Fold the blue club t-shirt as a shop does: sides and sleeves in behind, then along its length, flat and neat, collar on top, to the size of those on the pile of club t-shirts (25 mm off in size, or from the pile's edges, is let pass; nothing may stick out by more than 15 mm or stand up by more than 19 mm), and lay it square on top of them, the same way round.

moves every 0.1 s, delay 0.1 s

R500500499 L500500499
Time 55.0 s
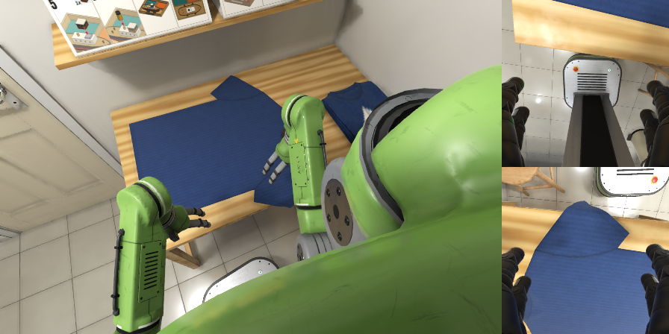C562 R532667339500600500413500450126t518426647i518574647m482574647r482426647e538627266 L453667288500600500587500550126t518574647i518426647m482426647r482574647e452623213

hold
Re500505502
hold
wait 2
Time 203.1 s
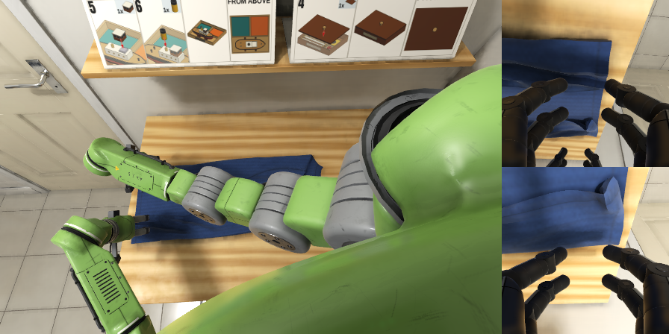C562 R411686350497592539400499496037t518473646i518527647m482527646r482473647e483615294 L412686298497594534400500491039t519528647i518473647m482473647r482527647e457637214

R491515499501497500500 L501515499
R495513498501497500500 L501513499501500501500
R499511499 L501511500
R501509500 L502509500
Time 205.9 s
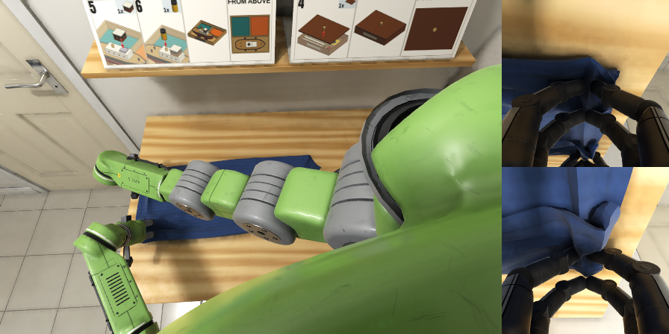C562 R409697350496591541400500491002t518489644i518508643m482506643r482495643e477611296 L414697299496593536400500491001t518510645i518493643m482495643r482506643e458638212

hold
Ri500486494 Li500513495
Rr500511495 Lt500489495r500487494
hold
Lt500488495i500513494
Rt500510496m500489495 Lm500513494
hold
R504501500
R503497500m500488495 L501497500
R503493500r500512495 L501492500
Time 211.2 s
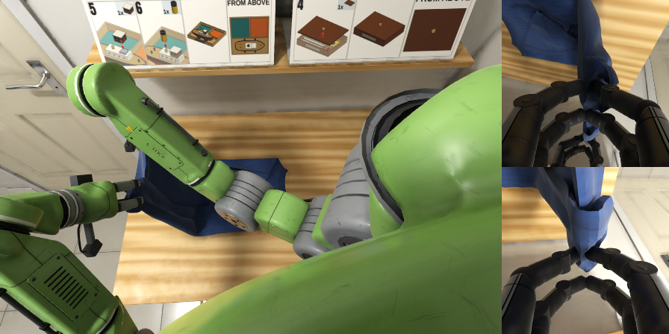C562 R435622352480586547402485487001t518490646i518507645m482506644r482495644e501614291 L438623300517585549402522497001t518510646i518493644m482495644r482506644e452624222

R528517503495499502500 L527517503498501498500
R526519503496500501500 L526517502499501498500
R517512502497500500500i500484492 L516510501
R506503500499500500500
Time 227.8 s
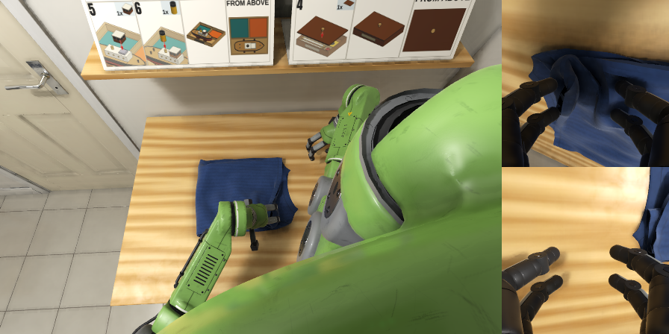C562 R567685360479597490403478492053t518465647i518534646m482535647r482465647e548628295 L512691306532590529406535497061t518539646i518462646m482462646r482538646e453642221

R511496501499500504500t500502500m500498500r500502500 L519501501
R508497501499500504500t500504499i500495499m500495499r500506499 L521501501
R505498500499500504500t500501500i500499500m500499500r500501500 L521500501t500499500i500501500m500501500r500499500
L520500501i500501500m500500501
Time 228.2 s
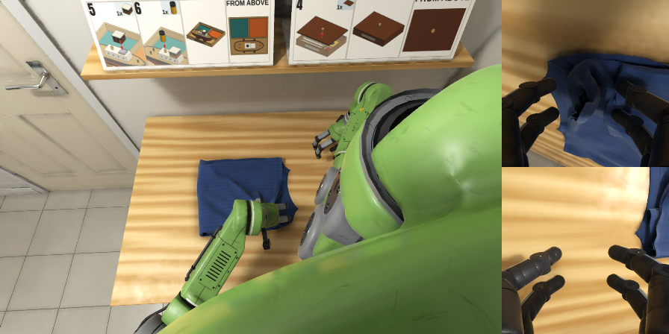C563 R571683361473596488404472493047t518468646i518531646m482532646r482469646e552626299 L520691307532590529406534496062t518539646i518461646m482462646r482539646e455641225

L518501501501500500500
L517501501501500501500t500496500i500506500m500506500r500494500
Ri500501500 L518501501t500492499i500512499m500512498r500488499
L518501501501500500500t500488498i500516497m500517496r500484497
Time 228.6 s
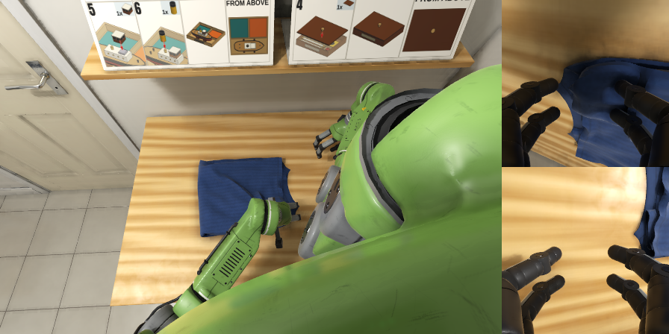C563 R571683361472595488405471493049t518467647i518532646m482532646r482467647e553625300 L529692308531590529406533496057t518537647i518465646m482465647r482536647e459641229

L518501501t500491499i500511498m500511498r500489498
R500499499 L520500501501499500500t500498500i500502500m500503500r500497500
L521500501t500503501i500494502m500494502r500505502
L519500501501500500500t500507501i500489502m500489502r500511502
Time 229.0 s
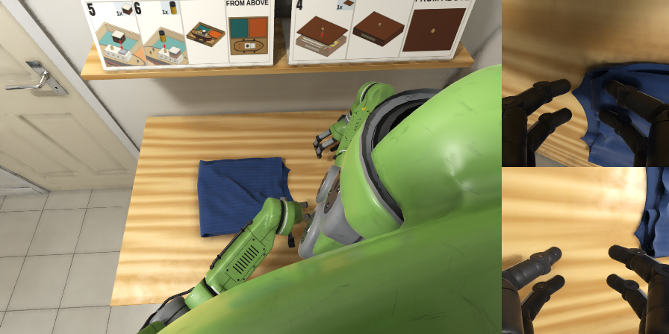C563 R571683361472595488405471493049t518467647i518533646m482532646r482467647e553625300 L536692308530590531406533496035t518528645i518477644m482477644r482523645e464640233

L514499501t500503501i500493501m500493501r500507501
L507496500501500500500t500504501i500495501m500494501r500506501
L502492499t500501500i500498500m500498500r500502500
L498486498
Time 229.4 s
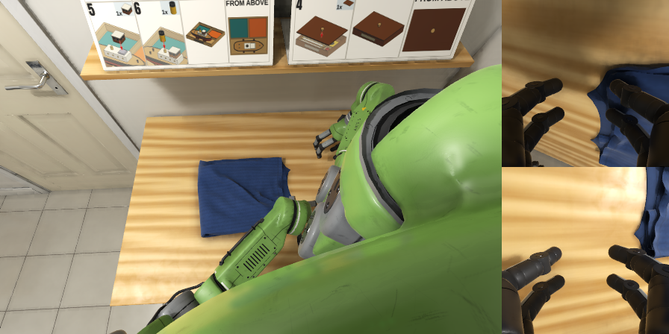C563 R571683361472595488405471493049t518467647i518533646m482532646r482467647e553625300 L542692309530590532406533496051t518534647i518467647m482467646r482533647e468639236

L496480498t500499500
L493474499t500499500
L492474498
L495483499i500501500
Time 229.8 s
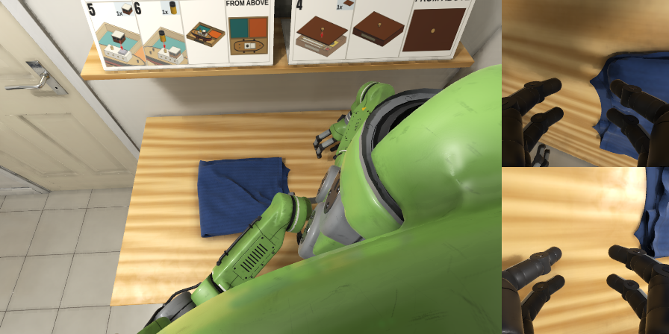C563 R571683361472595488405471493049t518467647i518533646m482532646r482467647e553625300 L540682309530590532406533496051t518534647i518466646m482467646r482533647e467639235

L498494499
hold
hold
L485491495499500501500
L470483492498500501500
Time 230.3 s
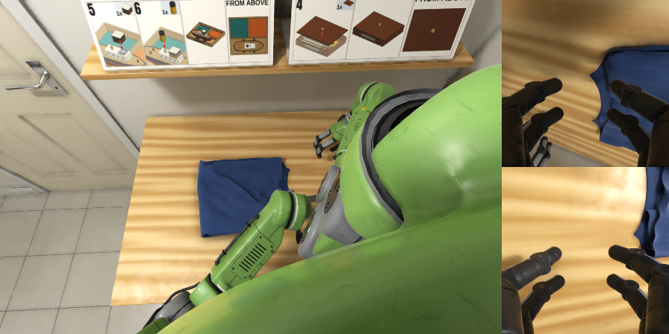C563 R571683361472595488405471493049t518467647i518533646m482532646r482467647e553625300 L539680309530590532406533496051t518534647i518467646m482467646r482533647e467638235

L465482491497500501500
L465484491497501501500
L466488492497501501500
L467493493497500502500
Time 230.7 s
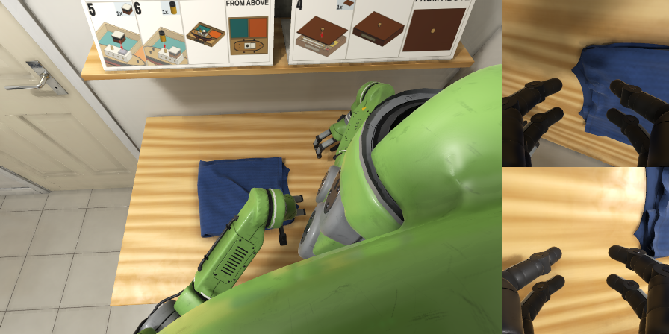C563 R571683361472595488405471493049t518467647i518533646m482532646r482467647e553625300 L526673306529591528405532496051t518534647i518467646m482467646r482533647e461639231

L468496493497500503500
L468498493498500504500
L469499493499499504500
L469500492499499504500
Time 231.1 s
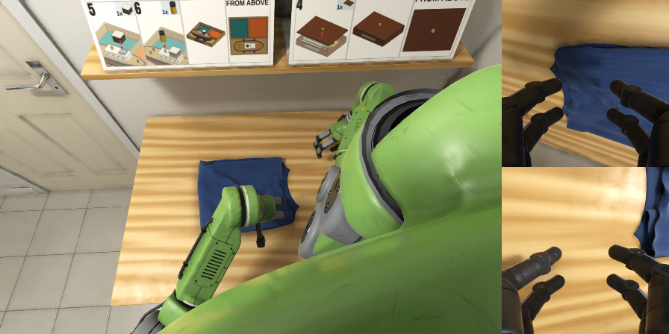C563 R571683361472595488405471493049t518467647i518533646m482532646r482467647e553625300 L511670303526593525404528495051t518534647i518467646m482467646r482533647e456639226

L469500493499500503500
L469500494498500504500
L470500494498499504500
L473500494499500504500
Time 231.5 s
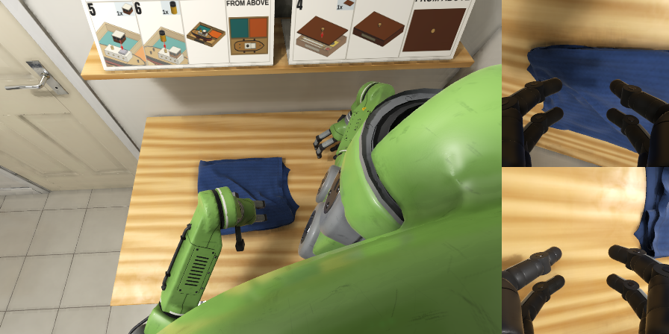C562 R571683361472595488405471493049t518467647i518533646m482532646r482467647e553625300 L498671301522595523403524494051t518534647i518467646m482467646r482533647e453639222

L483500496
hold
hold
hold
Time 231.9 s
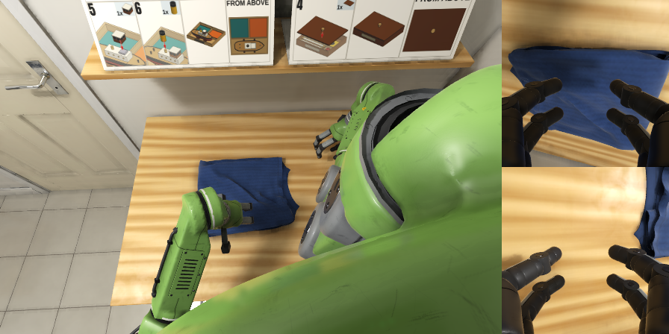C562 R571683361472595488405471493049t518467647i518533646m482532646r482467647e554625300 L490671300519596522402521494051t518534647i518467646m482467646r482533647e451638219

R486494500501500499500 L487502499502499501500t500498500i500503500m500503500r500497500
R472488502503500498500t500501500i500499500m500499500r500501500 L473504499504499502500t500494499i500508499m500508499r500491499
R465486502504500497500e484501488 L468505498505499503500t500498500i500503500m500502500r500497500
R464487501503501498500 L469505499506499503500t500494499i500508499m500508499r500492499
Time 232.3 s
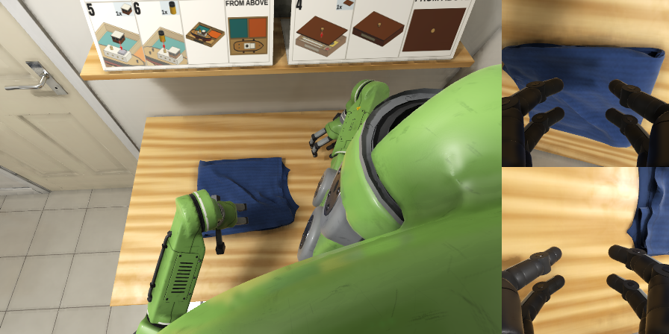C563 R565681362473596490404473492049t518467647i518533646m482532646r482467647e550626298 L484672300517595525402519494045t518531646i518470646m482469646r482530646e450638215

R465489500503501498500i500499500 L472505499506499503500t500501501i500497501m500498501r500503501
R465491500504500498500 L474505499505499504500t500501501i500498501m500498501r500502501
R464494500504500498500t500504499i500494499m500494499r500506499 L478504500505499504500m500497501
R462496499503500498500t501500500i500499500m500499500r500501500 L482505499506499503500t500499500
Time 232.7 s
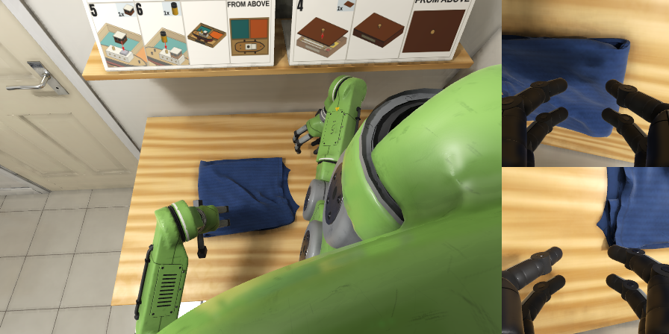C562 R551677363478597495403477492047t518468647i518532646m482532646r482468647e544628293 L472675301513594533401515494042t518529647i518472647m482471646r482529647e450638208

R460498497504500498500t501500500 L486504499506499503500
R458498496504501497500t500500501i500501501 L490504499505499503500
R455499495504501497500 L494504500504499502500
R453499495505500497500i500499500m500499500r500501500 L497504500503499501500
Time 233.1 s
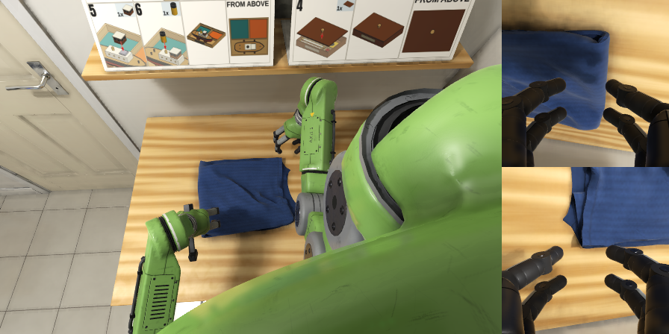C562 R533676363482598501402483491045t519469647i518530646m482530646r482470647e539631287 L466677301508591540401512494042t518529647i518471647m482471647r482529647e449638202

R453500495504500497500m500499500r500501500 L498503499502499501500
R452500494504500496500 L498503499502500501500m500501500r500499500
R452500494504500496500 L499504500502500501500
R452500494505500497500 L499504500502500501500
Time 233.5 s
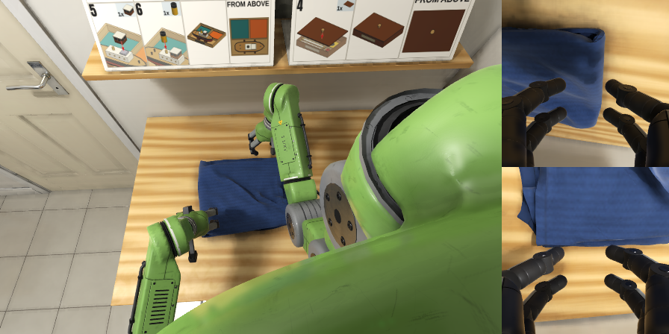C562 R512676362489599507401490491043t518470647i518530647m482530646r482470647e535633284 L465678301507590543401510493042t518529647i518471647m482471647r482529647e449638200

R454499494505500497500 L499503499502500501500
R456500494504501497500t500501499r500501500 L499503499502500500500
R459500494504501497500 L499503500502500500500
R462500494505500497500t500501500 L499503499502500501500i500501500
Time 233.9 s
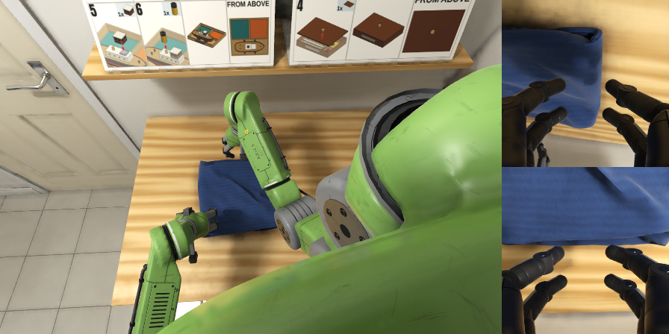C562 R492676360495599513400497491043t518470647i518530647m482530646r482470647e529634286 L464680302506589546401510494042t518529647i518471647m482471647r482529647e449638198

R465501495505500497500 L500503499502500501500
R467502495505500497500 L500503499502500501500
R469504495505500497500i500499500m500499500 L500503499502499501500
R471506495505500497500 L500502499
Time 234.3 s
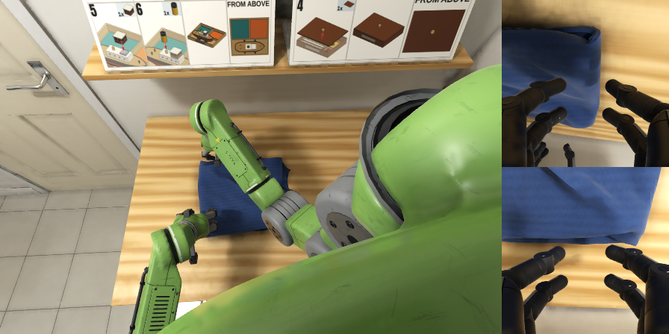C562 R478677359501598520400502492042t518471647i518530647m482530646r482471647e523633288 L464681302505588548401509494041t518529647i518472647m482471647r482529647e448637196

R472508495505500497500 L500502499502500500500
R474509496505500497500t500501500 L500502499502500500500
R476510496505500497500i500499500m500499500r500501500 L501502499502500501500
R479510496505500497500 L501502500502500501500
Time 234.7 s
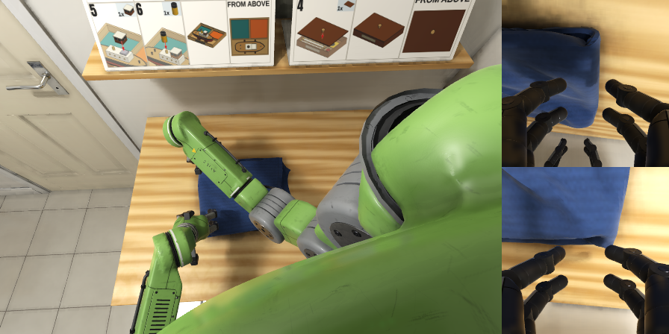C562 R464681357507596528401510493041t518472647i518529647m482529646r482471647e516633289 L464683302504586550401508493041t518529647i518472647m482471647r482529647e448637195

R487506497
R496501498501500500500
hold
R502499499
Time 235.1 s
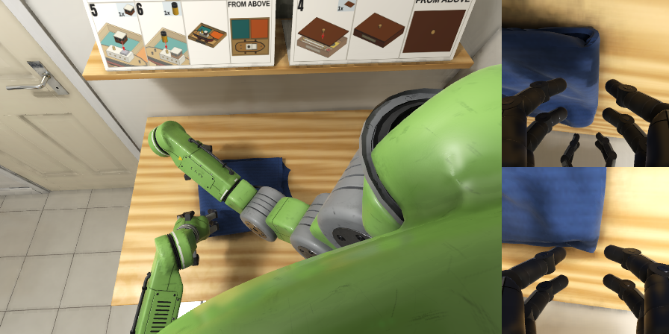C562 R458684356511594532401513493040t518472647i518528647m482528646r482472647e512632290 L464683302503586552401508493041t518529647i518472647m482471647r482529647e448637194

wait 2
R501500500
hold
R501499500
hold
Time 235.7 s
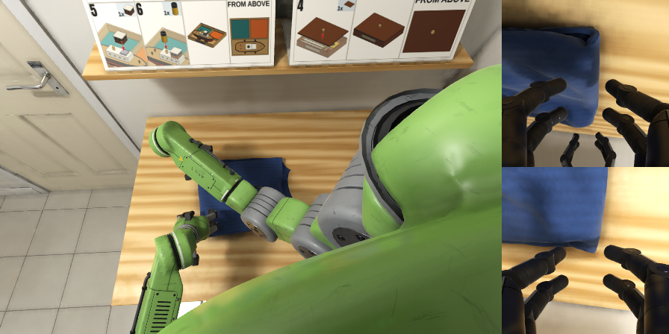C562 R458684357510594532401513493040t518472647i518528647m482528646r482472647e512632290 L464683302503586552401508493041t518529647i518472647m482471647r482529647e448637194

hold
hold
R498506498 L498505500500500499500
R495513497501500500500t500499500 L494511500
R495515497m500501500 L493514500501500498500
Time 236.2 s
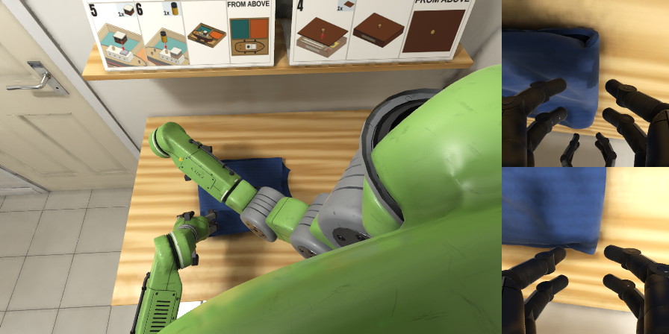C562 R457686356510594532401513493040t518472647i518528647m482528646r482472647e512632290 L463685302504586552401508493041t518529647i518472647m482471647r482529647e448637194

R496513498501500500500 L496513500
R498512499 L498512499500501499500
R501513499 L500513499
R501512499 L501513499
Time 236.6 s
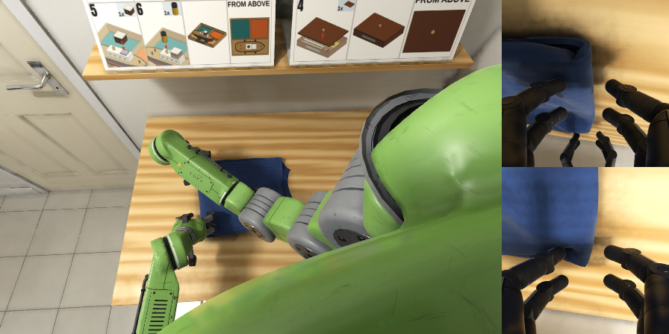C562 R455691356511594533401514494040t518471647i518528647m482529646r482472647e511633290 L461690303506585552401511494041t518529647i518472647m482471647r482529647e450637193

R501512499 L501512499
R501511499 L501511499
R501510499 L501511499
R501506500 L501507499
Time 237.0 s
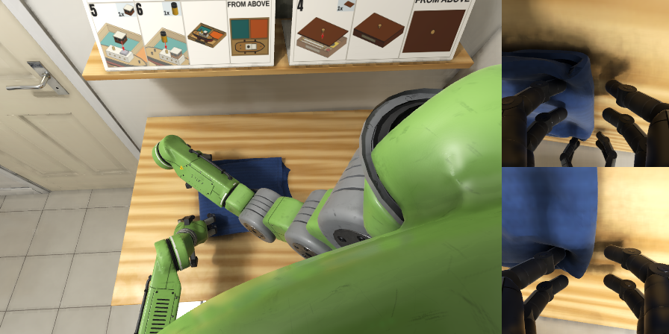C562 R455697356511594533401514494040t518471647i518528647m482529646r482472647e511634289 L461697302506585552401511494041t518529647i518472647m482471647r482529647e450638193

Li500499500
Li500499500
hold
Rt500503500i500498500m500498500r500502500 Lt500498500i500501500m500502500r500498500
Rt500504499i500494499m500495499r500506499 L501501499t500496499i500505499m500506499r500493498
Rt500511497i500485496m500485496r500515496 Lt500491498i500512498m500512497r500487497
